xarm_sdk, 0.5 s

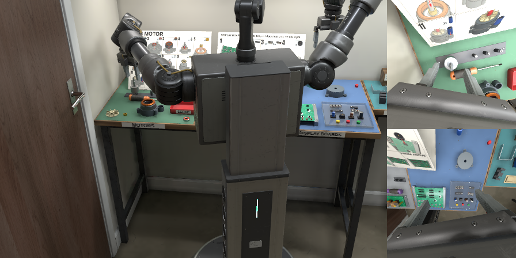R 441 -454 283, 0 0 -100, 0 -100 0, 110. L 685 420 107, 9 -9 -99, -66 -75 0, 58. Base. Camera -1297 297 962, 86 -7 -51, -11 -99 -4
right.set_servo_cartesian([441.1, -454.1, 282.5, -180.0, 0.0, 0.0])
right.set_gripper_position(850)
left.set_servo_cartesian([685.3, 419.9, 107.2, 179.8, -7.3, -41.3])
left.set_gripper_position(452)
base.move(0.0, 0.0, 0.0)

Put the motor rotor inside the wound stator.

right.set_servo_cartesian([440.9, -453.6, 282.9, -180.0, 0.0, 0.0])
left.set_servo_cartesian([686.0, 419.2, 74.8, 180.3, -7.4, -41.3])
left.set_gripper_position(220)
